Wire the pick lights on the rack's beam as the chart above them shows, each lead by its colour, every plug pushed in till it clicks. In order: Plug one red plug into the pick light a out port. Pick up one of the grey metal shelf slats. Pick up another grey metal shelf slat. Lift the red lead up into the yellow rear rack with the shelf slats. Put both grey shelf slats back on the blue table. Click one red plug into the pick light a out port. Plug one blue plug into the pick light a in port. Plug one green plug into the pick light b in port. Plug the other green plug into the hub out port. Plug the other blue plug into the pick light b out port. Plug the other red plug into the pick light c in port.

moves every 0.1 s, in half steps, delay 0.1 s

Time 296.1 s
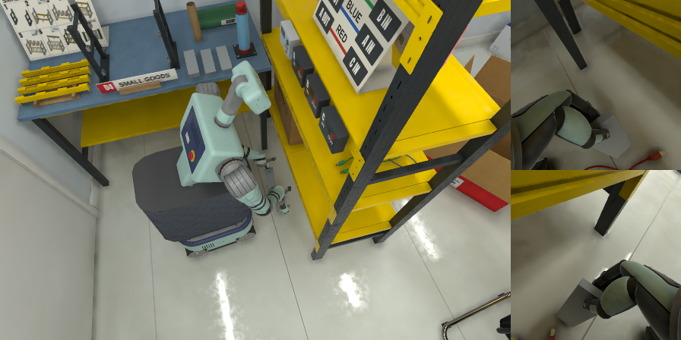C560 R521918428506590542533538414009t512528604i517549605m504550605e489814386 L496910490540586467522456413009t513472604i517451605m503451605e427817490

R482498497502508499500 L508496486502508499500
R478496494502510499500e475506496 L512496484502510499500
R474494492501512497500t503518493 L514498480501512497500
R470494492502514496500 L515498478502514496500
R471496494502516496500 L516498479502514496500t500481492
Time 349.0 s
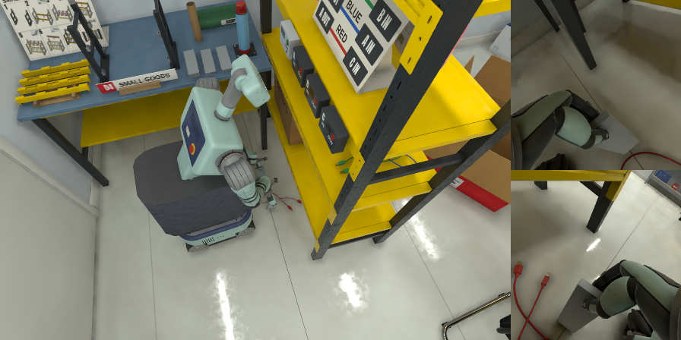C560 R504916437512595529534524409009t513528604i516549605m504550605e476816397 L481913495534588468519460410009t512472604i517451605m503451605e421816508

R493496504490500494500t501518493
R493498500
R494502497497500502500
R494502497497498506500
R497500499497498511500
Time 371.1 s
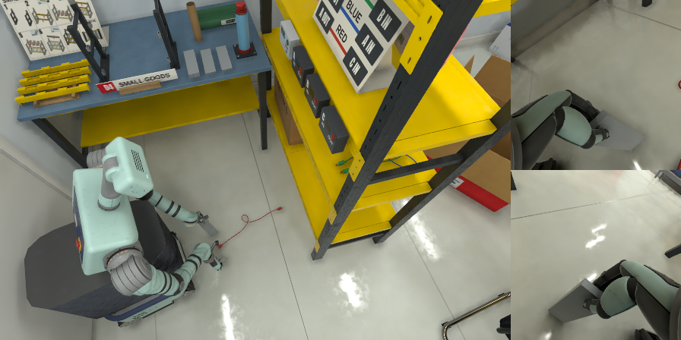C560 R426916346502593537547532418009t512529604i517550605m504551605e396816301 L395915407532593481537469412009t513472604i518451605m503450605e342816408

R501474486508500498500 L489474509495502496500
R500480488506500499500 L491478508497502495500
R499486491 L494484506498500497500
hold
L498496501
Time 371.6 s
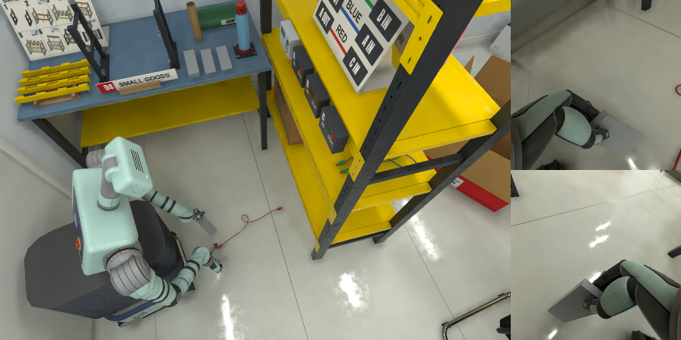C560 R427911343502591542548536420009t512529604i517550605m504551605e395816291 L394910409536591478535465413009t513472604i518451605m503450605e334816414

hold
Rt503518493m499494498
hold
hold
R499496498 L497498499
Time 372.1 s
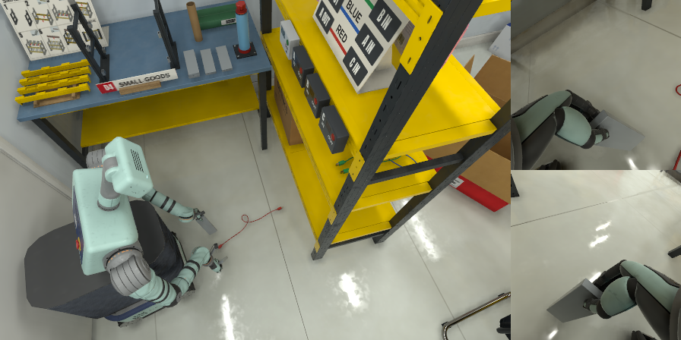C560 R426911343502591542548536420009t512529604i517550605m503551605e395816290 L393910409536591478535465413009t513472604i518451605m503450605e333816415

hold
L498498501
hold
hold
hold
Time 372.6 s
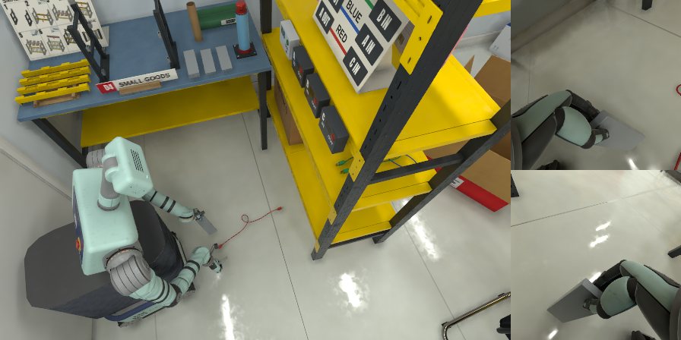C560 R426911343502591542548536420009t512529604i516550605m503551605e395816290 L393910409536591478535465413009t513472604i518451605m503450605e333816414

B503500500
Lm500508497 B510501500
B519502501
B528503501
B537503502
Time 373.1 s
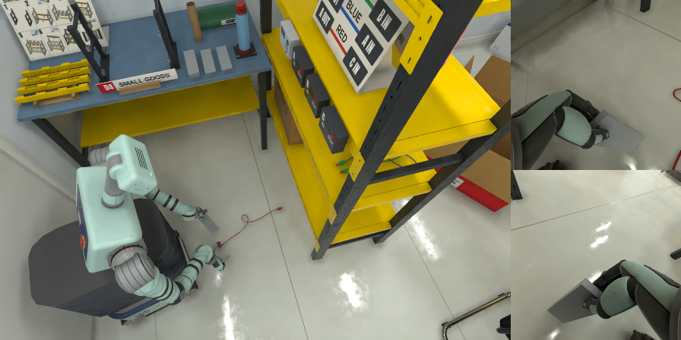C560 R432911346502591542548536420009t512529604i516550605m503551605e399816293 L398910412536591478535465413009t513472604i518451605m502450606e337816417

B545504502
B551504502
B556505502
B561506503
B565506503
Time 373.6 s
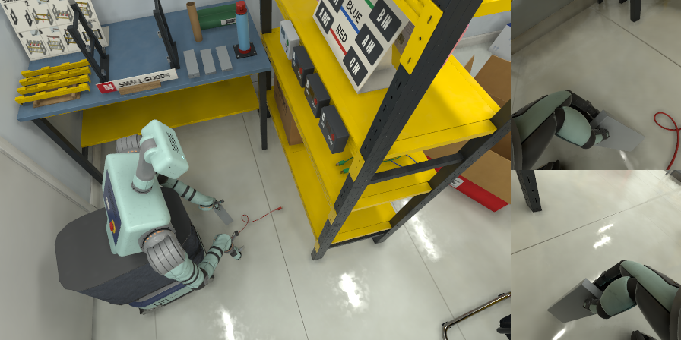C560 R455911361502591542549536420009t512529604i516550605m503551605e421816307 L421910427536591479536465413009t513472604i518451605m502450606e359816430

B567506503
B567506503
B566506502
B565506502
B562505503
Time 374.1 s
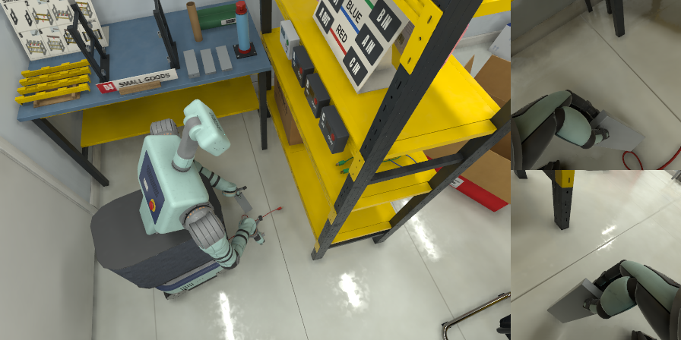C560 R487911382502591542549536421009t512529604i516550605m503551605e453816327 L452910448536591479537465414009t513472604i518451605m502450606e389816450

B557505503
B551505502
B544504502
B537503502
B529502501
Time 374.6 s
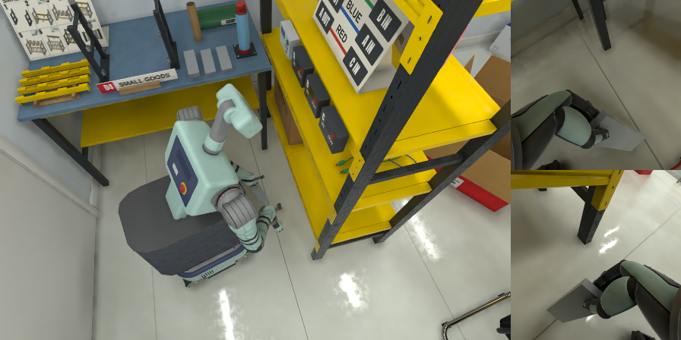C560 R511911399501591542550536421009t512529604i516550605m503551605e479816344 L475910464536591479538465414009t513472604i518451605m502450606e414816467

B521502500
B511501500
hold
L499494498
hold
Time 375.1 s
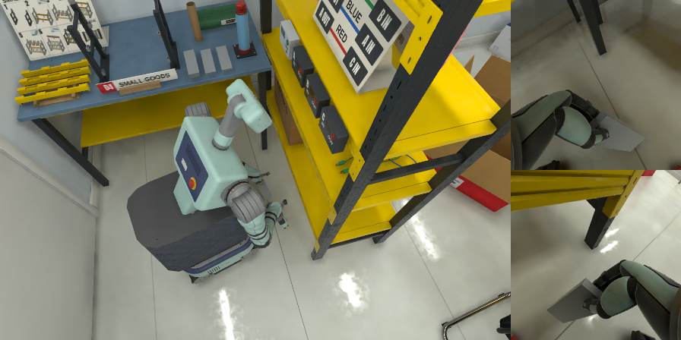C560 R517911403501591542550536421009t512529604i516550605m503551605e487816350 L482910468537591479538465414009t513472604i518451605m502450606e422816472

hold
Lt502481493i499512496m502508496
hold
hold
R497496502 L502496499
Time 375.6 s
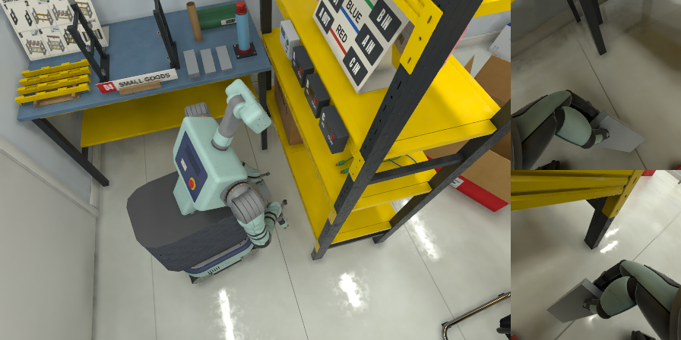C560 R517911403501591542550536421009t512529604i516550605m503551605e487816350 L482910468536591479538465414009t513472604i518451605m504451605e422816472

R496498505501502502500 L505496497498502501500
R493498508500504504500 L509496495495504503500
R493498511500504504500 L511498496495504503500
R492500514501504506500 L515500494493506504500
R490502515501506506500 L517500493494506506500
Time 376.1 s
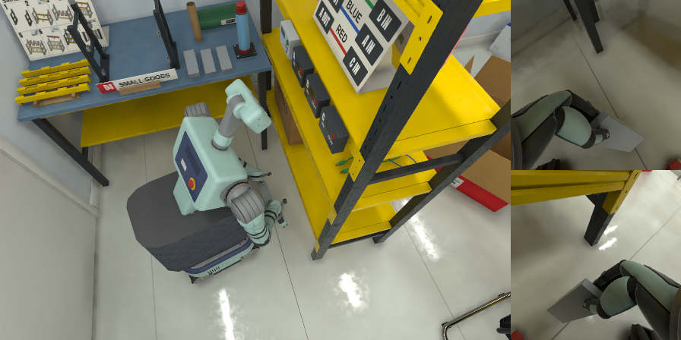C560 R516912405499591542547537420009t512529604i516550605m503551605e487816352 L484911467534591475536463414009t513472604i518451605m504451605e424816472

R491502517501506506500 L518500492494506506500
R491502517501506506500t503518494m500493497 L518502492491506505500
R492504518501506506500 L517504490491506505500
R493504520502506508500 L518506487494506506500
R493504520501506509500 L518506487494506506500
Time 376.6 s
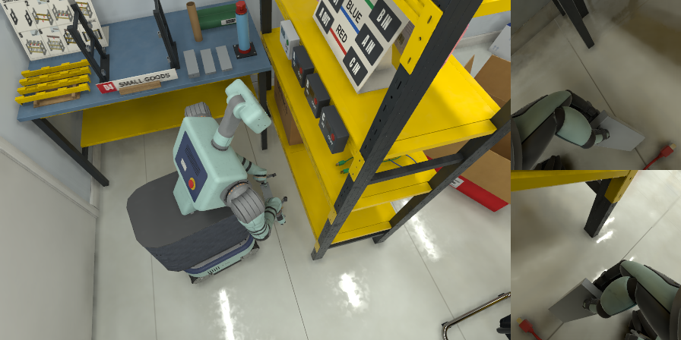C560 R513914410496590543540541418009t513528604i516550605m503550605e487816358 L489912464527591467533459415009t513472604i518451605m504451605e431815471

R495504519501504506500 L516506488493506504500
R497506518500500504500 L518508487493506504500
R499508519500498504500 L516508488495506503500e542492473
R501508518500498504500 L515510489498504504500
R502508515499496503500 L511508487498504504500
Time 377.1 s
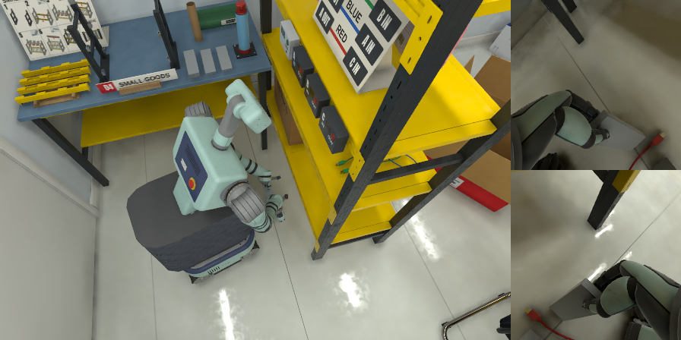C560 R512917416491589544536544418009t513528604i516550605m503550605e488815367 L494916460521590461530456416009t513472604i518451605m504451605e441813466

R500506512 L509506488
R500502507501498502500e499498522 L507502492498502501500e530492480
L502498496
hold
hold
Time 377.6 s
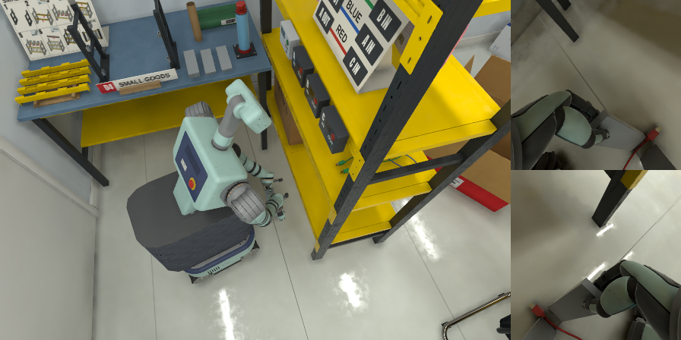C560 R512919418489589544537545419009t513528604i516550605m503550605e488814373 L496918458519589459529455416009t513472604i518451605m504451605e450811461

hold
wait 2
L498492501
Rt501518493m501495498 Lt503481492
hold
hold
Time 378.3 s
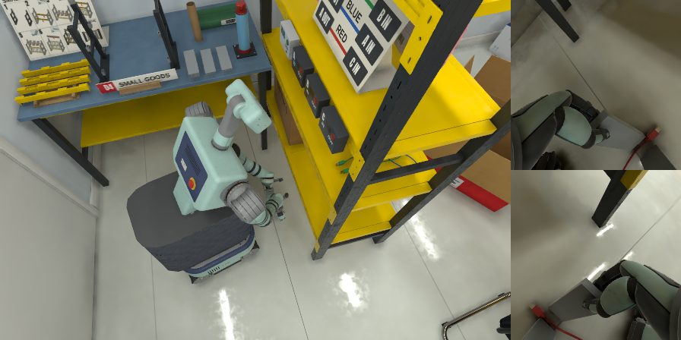C560 R512919418489589544537545419009t513528604i516550605m503550605e488814373 L496918458519589459529455416009t513472604i518451605m504451605e449811461

R500496500
R498496501 L499494498
R497496502e494498510 L500494496499500498500
R497496502503500501500 L500496496497500499500
R496496505 L500496496497500499500
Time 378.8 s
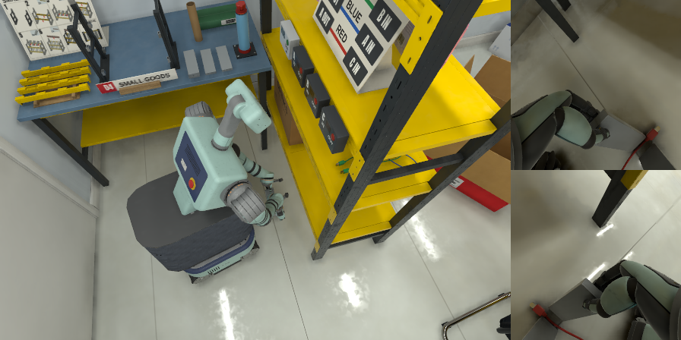C560 R512919419489589544537545419009t513528604i516550605m503550605e488813374 L496918458519589459529455416009t514472604i518451606m504451605e449811461

R496496505503500501500 L501494495
R496496505503500501500 L502492496497500499500
R498494504503500501500 L502492496
R498494504503500501500 L501494495
R497496502503500501500 L501494495499500498500
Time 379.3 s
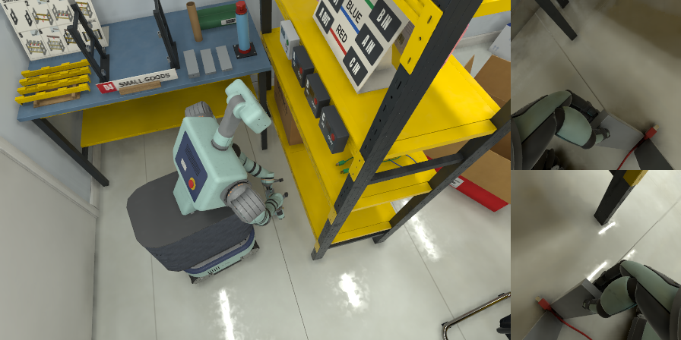C560 R511919420488588546537547420009t513528604i516550605m503550605e487814374 L497918457519588457529453417009t514472604i518451606m504451605e450811461

R496494505503500501500 L500492496496500498500
R496494505503500501500 L500492496
R496494505503500501500 L500494496497500499500
R498494504503500501500 L500494496
R498494504503500501500 L500494493497500499500
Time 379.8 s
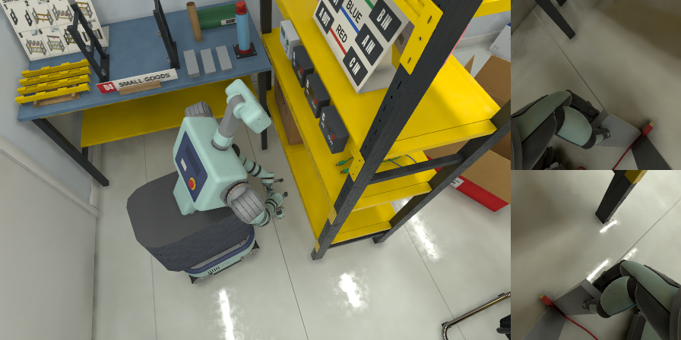C560 R510918422487587548536549421009t513528604i516549605m503550605e487814374 L497917455520587455529451418009t514472604i518451606m504451605e449811461

R496494505503498501500
R497494506504498502500 L501494495496500498500
R497494506505500501500 L501494495
R498494504 L500494496
R498494504503500501500 L501492495497500499500
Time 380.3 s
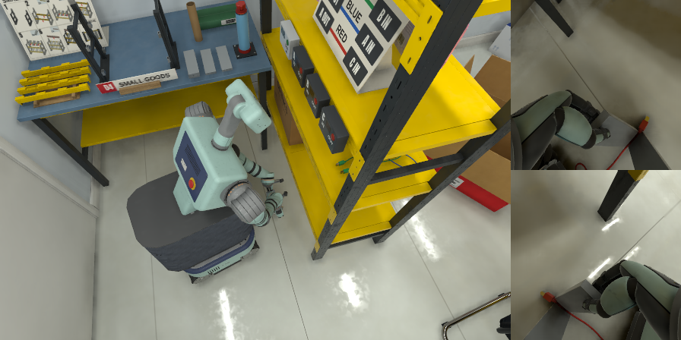C560 R509918423486585550536552422009t512528605i516549605m503550605e486814373 L498917454521586454528449419009t515473604i518451605m504451605e449811460

R498492504504500502500 L500494493496500498500t500481493i499512495
R499492505505500501500 L500496496496500498500
R499494505 L500494496
R496494505503498501500 L501494497497500499500
L501494497
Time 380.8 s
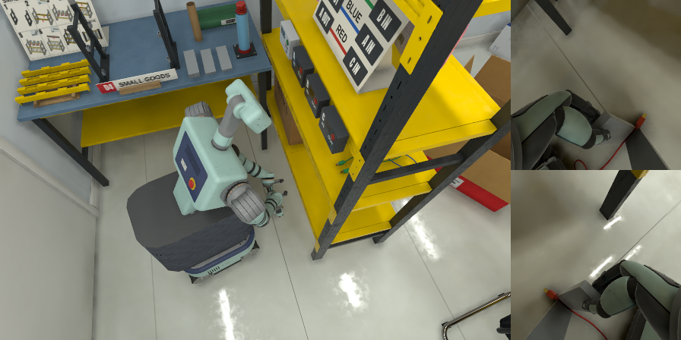C560 R509917425485584552536554423010t513527605i516549605m503550605e486814373 L498917452521585452528448420009t514474605i518452605m504452604e448812460

R498496501503500501500 Li500510496m499505498
L499494498
hold
hold
hold
R498496501503502501500 L498494497497500499500
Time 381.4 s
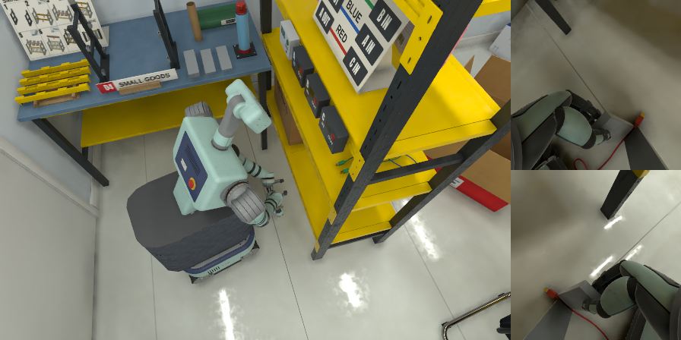C560 R509917425485584552536554424010t513527605i516549605m503550605e486814373 L498916452521585452528447420010t514474605i519452605m503452604e448812460

R497496502503504501500 L498494497496498498500
R497494502 L498494497498496497500
R497494502503502501500 L498496497499496498500
R498496501503502501500 L500496496
R498496501t500520492i501488495m500494497
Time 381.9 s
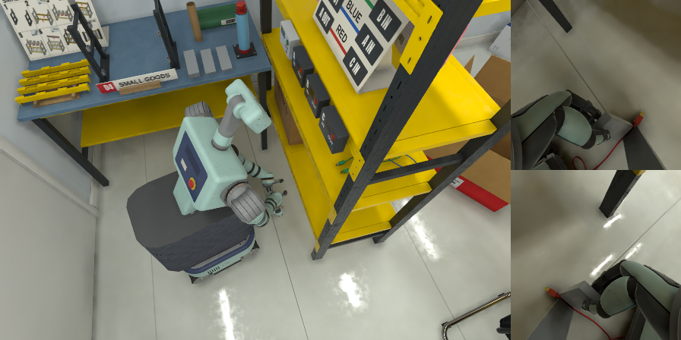C560 R508917426486583553534555423010t512527605i516549605m503550605e485814373 L498916451523584452529446421010t514474605i519452605m503452604e447812460

hold
hold
Ri499490497
hold
hold
